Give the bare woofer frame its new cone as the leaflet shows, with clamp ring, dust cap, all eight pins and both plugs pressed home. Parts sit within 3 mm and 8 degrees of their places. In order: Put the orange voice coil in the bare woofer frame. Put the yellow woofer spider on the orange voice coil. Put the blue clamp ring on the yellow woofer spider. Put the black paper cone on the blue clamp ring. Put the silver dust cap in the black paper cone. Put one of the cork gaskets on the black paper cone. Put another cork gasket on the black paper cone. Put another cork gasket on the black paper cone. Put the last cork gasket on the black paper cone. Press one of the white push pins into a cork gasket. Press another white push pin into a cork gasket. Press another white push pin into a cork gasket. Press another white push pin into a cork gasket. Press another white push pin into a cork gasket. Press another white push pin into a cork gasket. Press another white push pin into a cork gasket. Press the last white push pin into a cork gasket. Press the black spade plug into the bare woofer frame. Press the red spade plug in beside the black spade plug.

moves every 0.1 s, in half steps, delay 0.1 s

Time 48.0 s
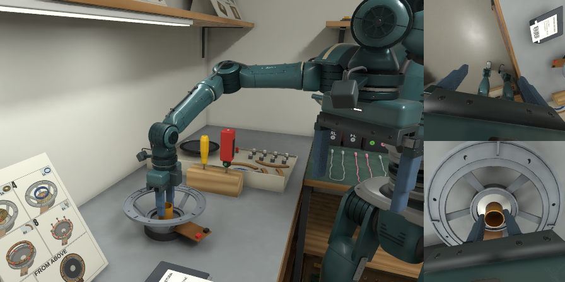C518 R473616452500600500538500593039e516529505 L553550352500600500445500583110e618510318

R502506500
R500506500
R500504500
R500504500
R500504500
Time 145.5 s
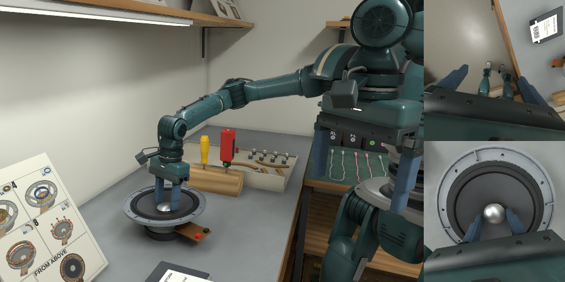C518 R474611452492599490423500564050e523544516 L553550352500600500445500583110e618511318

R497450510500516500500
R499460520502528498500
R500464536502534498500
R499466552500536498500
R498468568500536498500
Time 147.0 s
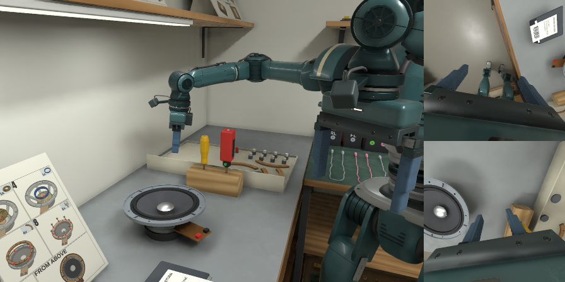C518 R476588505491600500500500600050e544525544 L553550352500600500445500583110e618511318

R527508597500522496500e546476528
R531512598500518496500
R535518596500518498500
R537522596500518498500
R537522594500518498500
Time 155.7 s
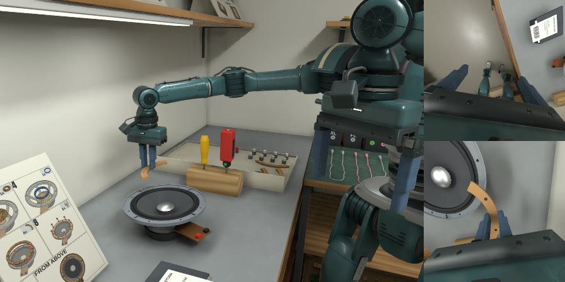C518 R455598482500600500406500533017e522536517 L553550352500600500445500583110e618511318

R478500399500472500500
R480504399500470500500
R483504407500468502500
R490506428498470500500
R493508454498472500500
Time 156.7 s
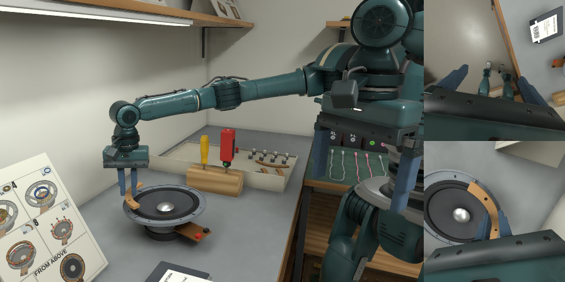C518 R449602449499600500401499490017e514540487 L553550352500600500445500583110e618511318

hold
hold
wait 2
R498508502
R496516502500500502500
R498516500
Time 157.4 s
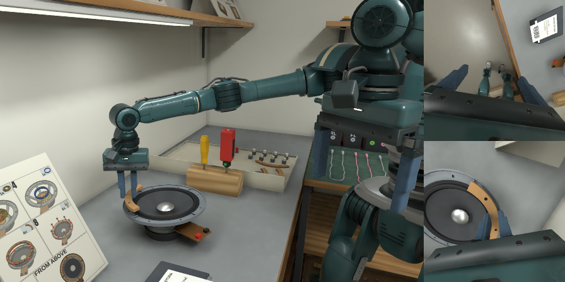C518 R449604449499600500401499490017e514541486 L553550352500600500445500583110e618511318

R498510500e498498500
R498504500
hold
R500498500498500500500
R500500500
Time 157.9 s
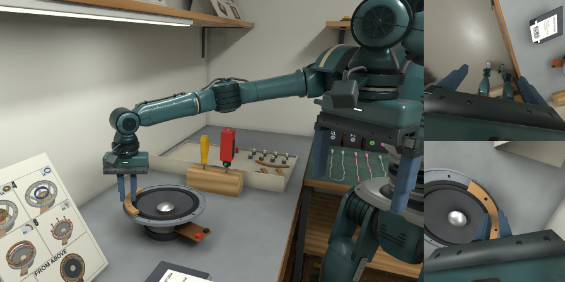C518 R449606449498600500401498490017e514541486 L553550352500600500445500583110e618511318

hold
hold
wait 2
R500502500
R498502500
R498504500
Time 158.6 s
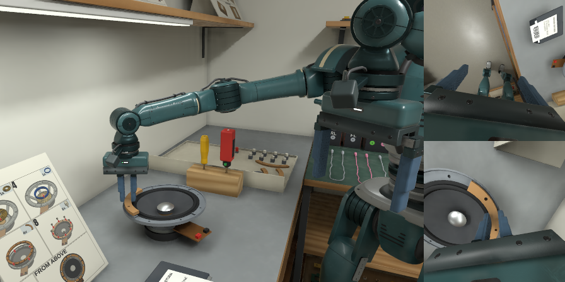C518 R448607449498600499401498490017e514541486 L553550352500600500445500583110e618511318

hold
R500504500
R500504500
hold
R500502498
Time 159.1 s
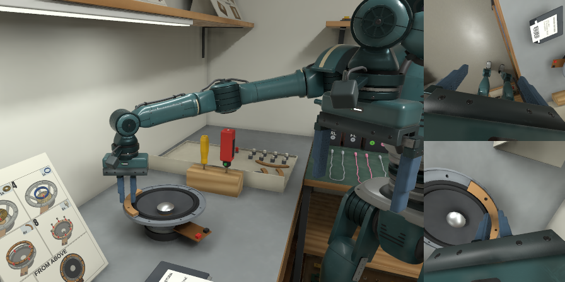C518 R448607449498600499401498490017e514541486 L553550352500600500445500583110e618511318

R500504498
hold
hold
R500502500500500500500
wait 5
R500502502
hold
hold
hold
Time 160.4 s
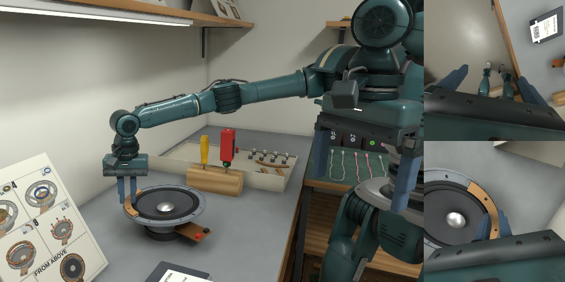C518 R448608449498600499401498490017e514542486 L553550352500600500445500583110e618511318

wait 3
R500500502500500500515
R500500502500500500511
R500498500
hold
hold
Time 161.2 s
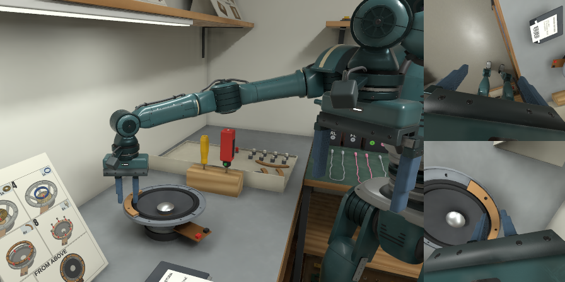C518 R448608449498600500401498490028e514542486 L553550352500600500445500583110e618511318

R500498498
hold
R500498500
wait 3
R498488500
R498474500
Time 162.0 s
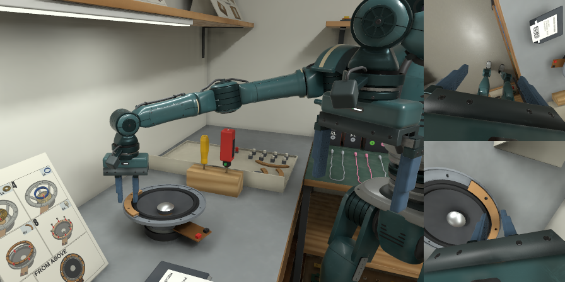C518 R448607449498600499401498490028e514541486 L553550352500600500445500583110e618511318

R500456506500502500500
R503446516500504500500
R509452546500506500500
R516464575500508500500
R521476597500506498500
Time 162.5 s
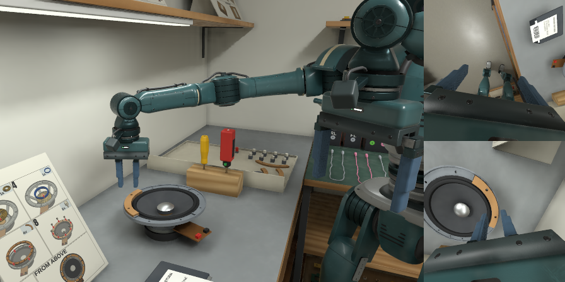C518 R449596453498600500400498493028e514537493 L553550352500600500445500583110e618511318

R522484601500504498500
R520486601500506500500e531484582
R521490599
R522492601500504498500
R523494599500504498500
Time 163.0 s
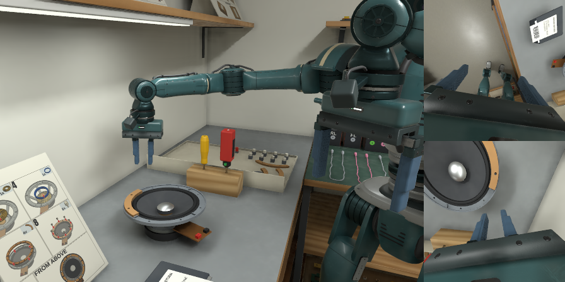C518 R455591481498600500400498498028e522534517 L553550352500600500445500583110e618511318

R527494597502504500500
R531494594500506500500
R535494596500506498500
R537492596500506498500
R543494594500510500500
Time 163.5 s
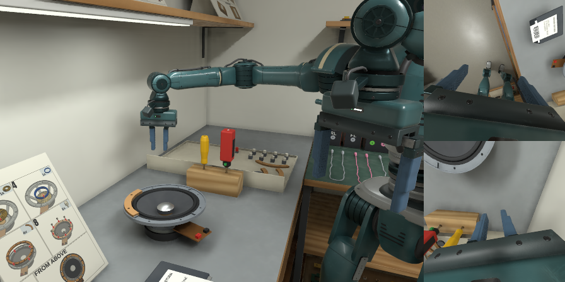C518 R463589508498600500400498503028e534530535 L553550352500600500445500583110e618511318

R551498589500516500500
R563500583500522498500
R570502576500526498500e573472546
R576506570500526500500
R580508564500526500500
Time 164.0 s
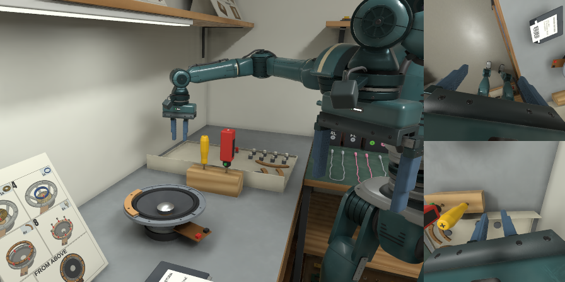C518 R478589532499600500402499520028e551522548 L553550352500600500445500583110e618511318

R585506557500526498500e578468530
R587506549500528498500
R588508539500530500500
R592510531500530500500
R595512515500524498500
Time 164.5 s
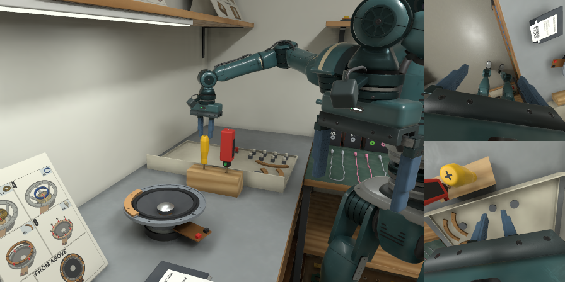C518 R501591547499600501411498545028e573513556 L553550352500600500445500583110e618511318

R598520499500516498500
R597528485500510498500e572480498
R595534479500508498500
R593538477500508500500
R591540475500508500500
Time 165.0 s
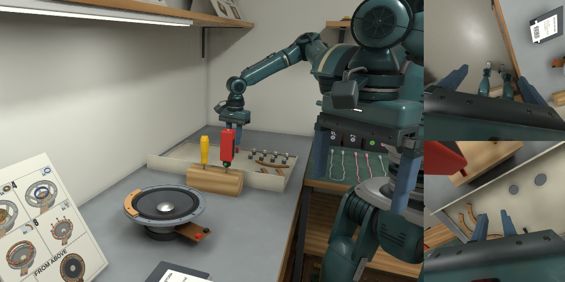C518 R528597546499600501419499558028e593506556 L553550352500600500445500583110e618511318

R585548473498510498500e540494494
R577558474498510498500
R561566479500508500500e490496501
R547568483500508500500e458492502
R526560491500506498500e446500505
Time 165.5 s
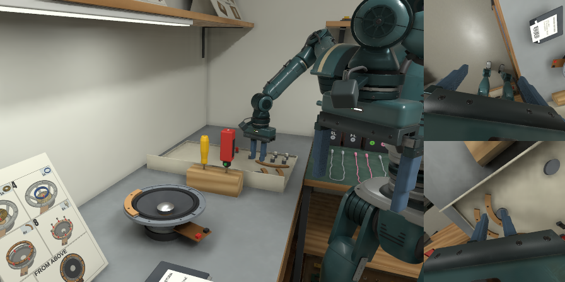C518 R550612539499600501424499565028e601504555 L553550352500600500445500583110e618511318

R508546500500504498500
R500530502
R500516500
hold
R500502500
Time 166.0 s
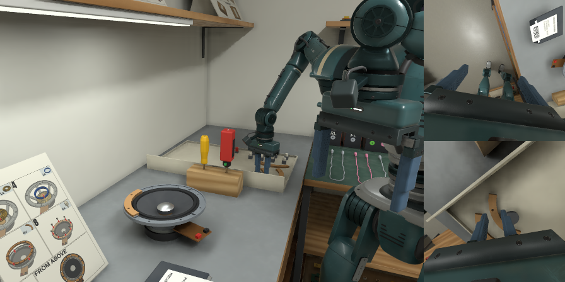C518 R553623538500600501426500567028e592506556 L553550352500600500445500583110e618511318

hold
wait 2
R498502498
R500506498
R500508500
R500510500
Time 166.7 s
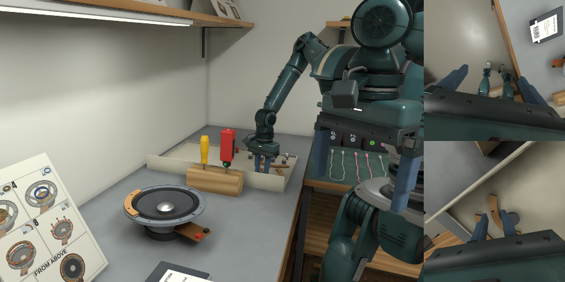C518 R553624538500600501426500567028e591507557 L553550352500600500445500583110e618511318

R500512500
R500512500
R500510500
R500510500
R500508500
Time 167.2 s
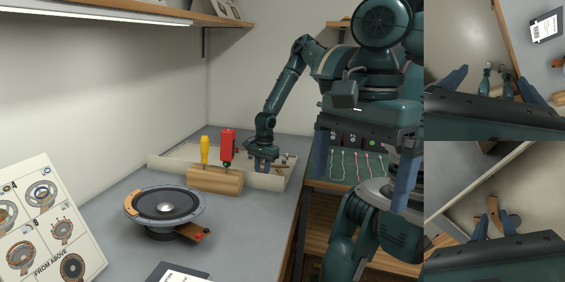C518 R553627538500600501426500567028e589509557 L553550352500600500445500583110e618511318

R498506500
hold
hold
R500500500
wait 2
R500500500500500500494
hold
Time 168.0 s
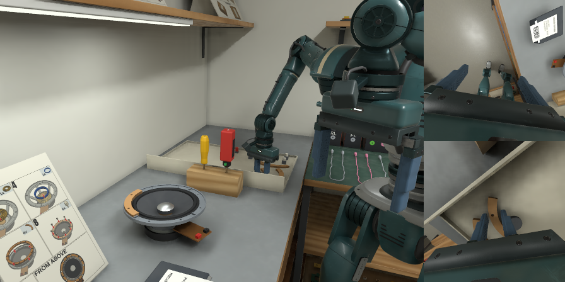C518 R553629538500600501426500567028e588510557 L553550352500600500445500583110e618511318

hold
R500500500500500500494
hold
R500500500500500500494
hold
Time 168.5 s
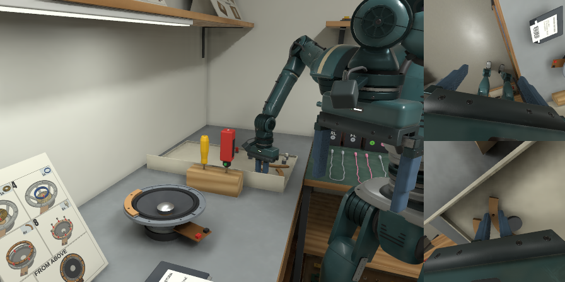C518 R553629538500600501426500567018e588510557 L553550352500600500445500583110e618511318

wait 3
R502488500
R502474500
R502460498500498500500
R498452498500494500500e528468492
R484458505500484500500
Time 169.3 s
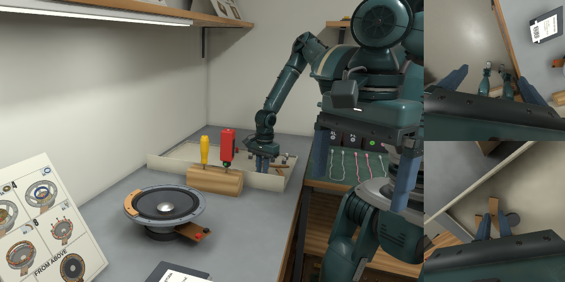C518 R553623538500600501426500567017e591506556 L553550352500600500445500583110e618511318

R467470516500472500500
R443478527500466500500
R424482536500466500500
R414488543500470500500e468522506
R410490547500472502500
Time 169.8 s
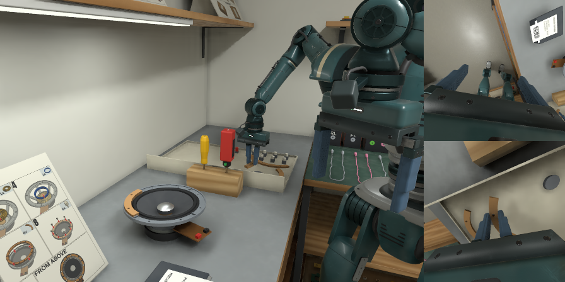C518 R541615543500600501412500547017e588502555 L553550352500600500445500583110e618511318

R408488545500472502500
R406486541500472500500
R408488539502472500500
R410490539502472502500
R410492541500472502500
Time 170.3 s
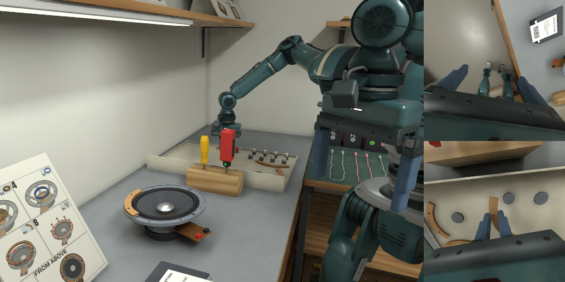C518 R516612555500600500402500522017e576511556 L553550352500600500445500583110e618511318

R410490537500470500500
R417488529502466500500
R431486518502466502500
R452484503502466502500
R469482486500464500500
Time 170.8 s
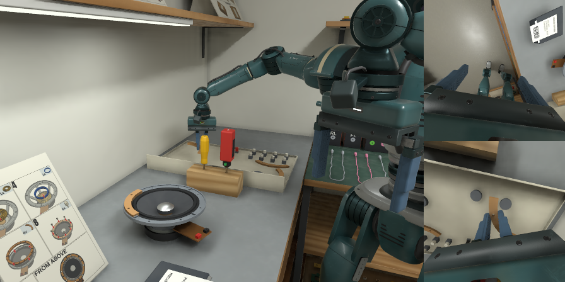C518 R493608563500600500400500492017e560520553 L553550352500600500445500583110e618511318

R478478465500464500500
R481472449500466500500
R478470433500466500500
R472472421500466500500
R471474411500466500500
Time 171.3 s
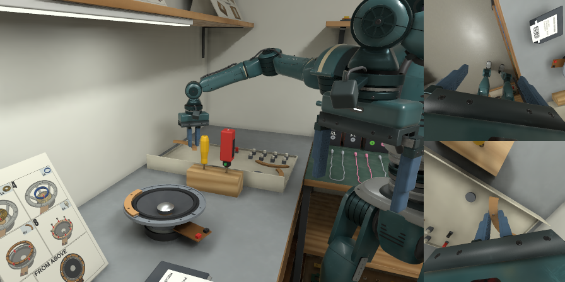C518 R486602552500600500409500459017e557521551 L553550352500600500445500583110e618511318

R473474405500466500500
R473476403500466500500
R473480403500466500500
R479484405500466500500
R485488405500466500500
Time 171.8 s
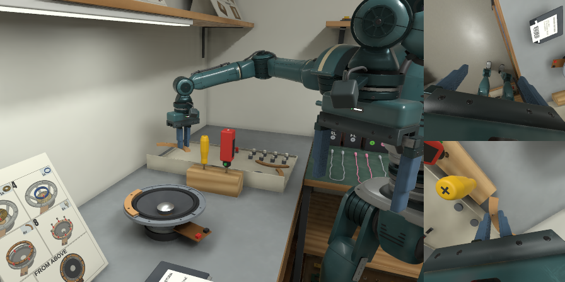C518 R479595527499600500427500432017e549524547 L553550352500600500445500583110e618511318

R489494406500468500500
R493500404498472500500
R501504404498474500500
R507510403500474500500e464508470
R509514403500474500500
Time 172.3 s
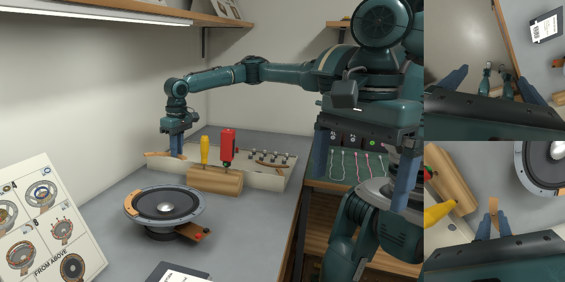C518 R476594500499600500450499414017e539528540 L553550352500600500445500583110e618511318

R509516405500474500500
R512522421500474500500
R511522439498474500500
R506526466498480500500
R501528488500488500500
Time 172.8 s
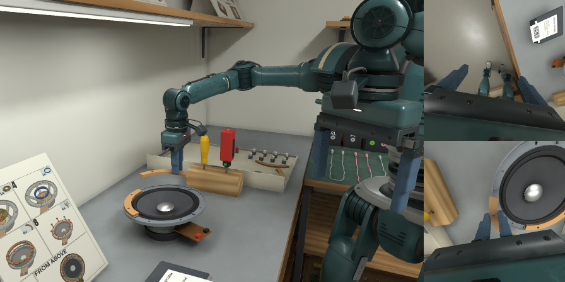C518 R479599477499600500473500404017e531532531 L553550352500600500445500583110e618511318

R500522500
R500514500
R500506500
hold
hold
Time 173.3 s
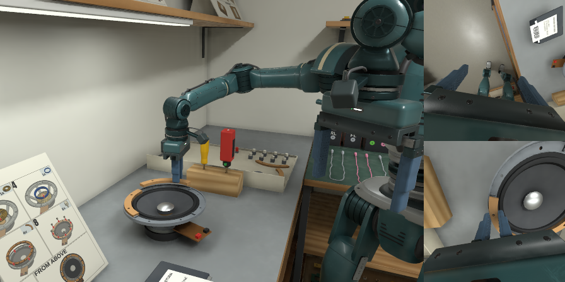C518 R479604476499600500478500402017e530533530 L553550352500600500445500583110e618511318

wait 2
R500506500
R500512500
R500512500
R500508500
R500504500
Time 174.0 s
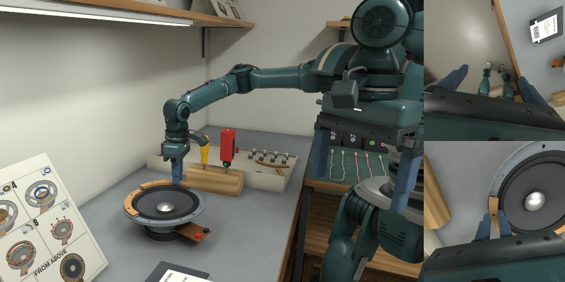C518 R479605476499600500478500402017e530534529 L553550352500600500445500583110e618511318

hold
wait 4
R500502498
hold
R500504500
R500504500
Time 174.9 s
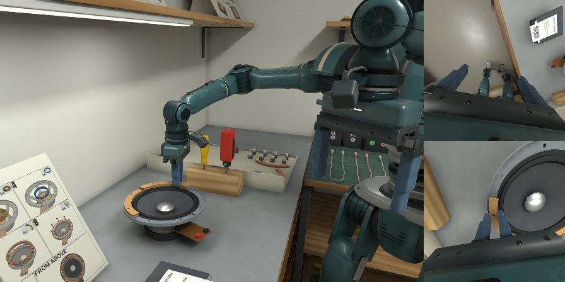C518 R479606476499600500478500402017e529534529 L553550352500600500445500583110e618511318

R500504500
R498504500e496494496
hold
R500502498
R500504500
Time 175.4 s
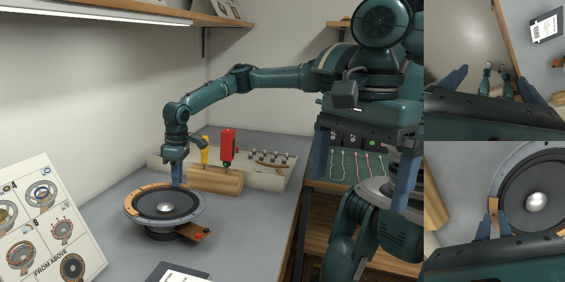C518 R479607476500600500478500402017e529533529 L553550352500600500445500583110e618511318

hold
hold
R502500500
hold
R500500500
hold
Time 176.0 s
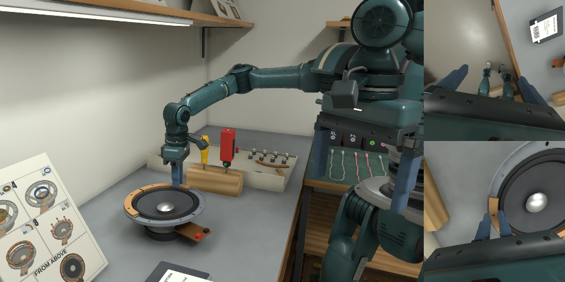C518 R479608476499600500478500402017e529534529 L553550352500600500445500583110e618511318

hold
hold
hold
R498500500
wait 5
R500500500502500500515
R502498500502500500511
R500498500500500500500
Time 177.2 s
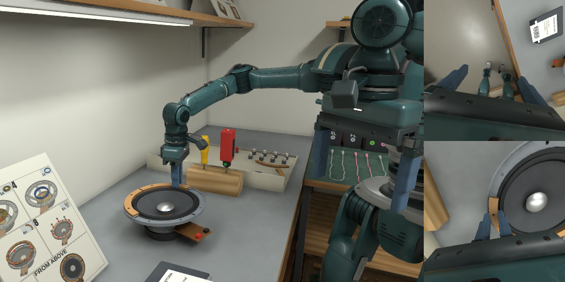C518 R479608476499600500478500402017e529534528 L553550352500600500445500583110e618511318

hold
R500498500
hold
hold
hold
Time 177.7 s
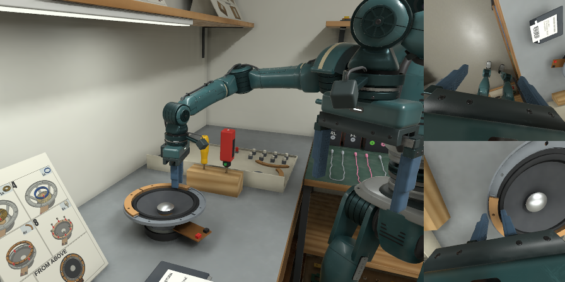C518 R479607476499600500478500402028e529533529 L553550352500600500445500583110e618511318

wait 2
R500488500
R500476500
R498464500500504500500
R496460504500510500500
R493470522500520500500
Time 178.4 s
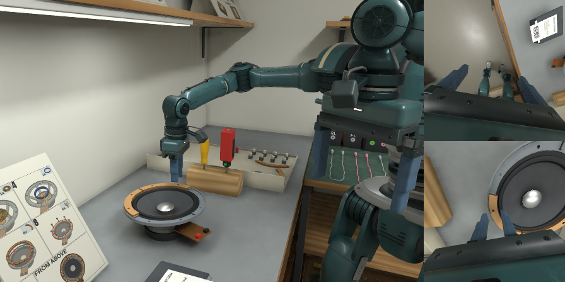C518 R479601476499600500476500403028e529532529 L553550352500600500445500583110e618511318

R486482545500530500500
R482488567500534500500
R479492585500534500500
R475494594500532500500
R475494598500530500500
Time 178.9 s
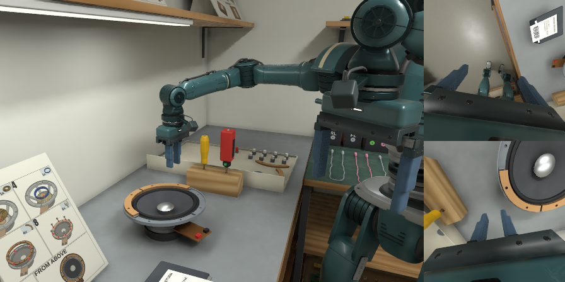C518 R474597492499600500449500414028e534530535 L553550352500600500445500583110e618511318

R481496599500530500500
R490496601500530500500
R498498602500530500500
R506500600500532500500
R523504591500536500500
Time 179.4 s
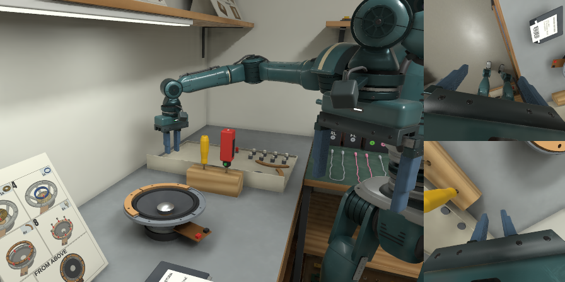C518 R471596520500600500426500432028e541527541 L553550352500600500445500583110e618511318

R541508582500536500500e546486534
R556518575500534500500
R566526568500530500500
R572534564502530500500e556478529
R573538560500530500500
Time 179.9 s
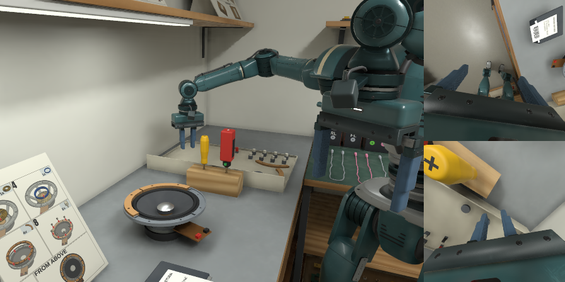C518 R485601542500600500409500459028e553521550 L553550352500600500445500583110e618511318

R573540554500530500500
R577540554500530500500
R581536544500532500500
R584528531500532500500e553480513
R591518513500526500500
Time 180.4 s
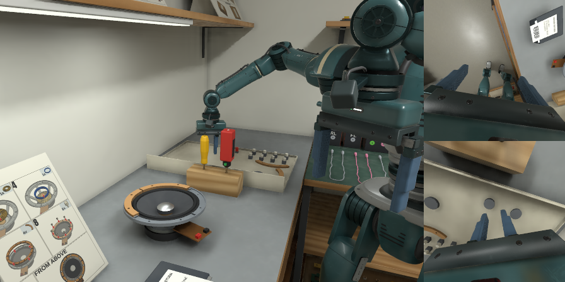C518 R506611556499600501401499488028e568515555 L553550352500600500445500583110e618511318

R598512501500522500500
R602508492500518498500
R601504484500516498500
R601502480500516500500e564466494
R599502481498516500500
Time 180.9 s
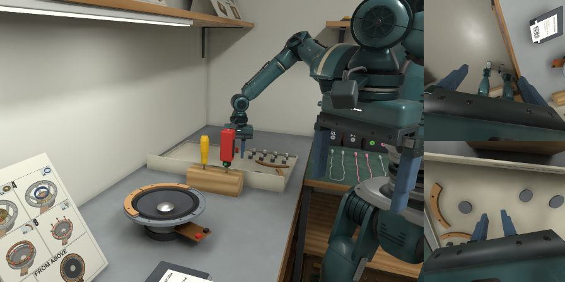C518 R533614554499600501400499508028e584506556 L553550352500600500445500583110e618511318

R597504477498516500500
R597506473500516498500
R599508473500518498500e519456483
R597510475500520500500e493450480
R585514477500522500500e485466487
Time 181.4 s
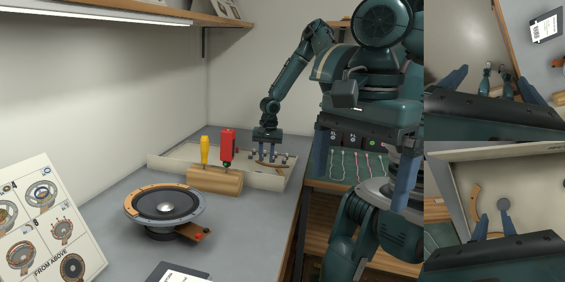C518 R560615548499600501403499524028e597496553 L553550352500600500445500583110e618511318

R567520482498522498500e496492496
R539530490498516498500e496518508
R514538497500508500500e489530515
R500530502
R498516502e484512505
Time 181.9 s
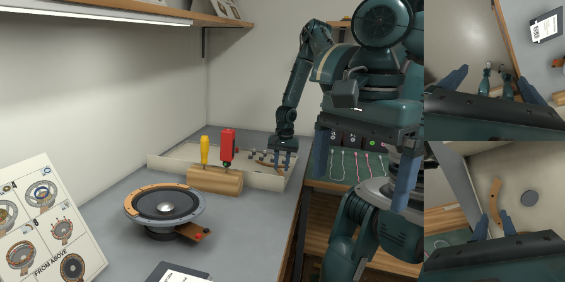C518 R573623544499600500407499537028e595495553 L553550352500600500445500583110e618511318

hold
hold
R500500500
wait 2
R500500500500502500496
R502504502
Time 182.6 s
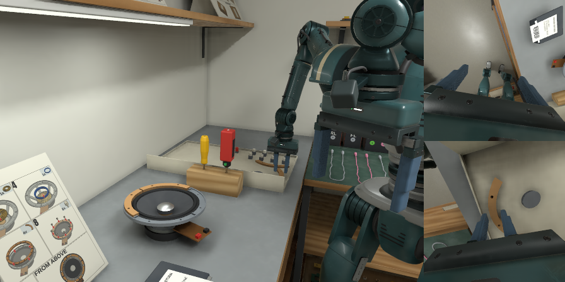C518 R572624545500600500407499537028e593497554 L553550352500600500445500583110e618511318

R504508504500500498500
R504510504
R504508504
R502504502
R502502500
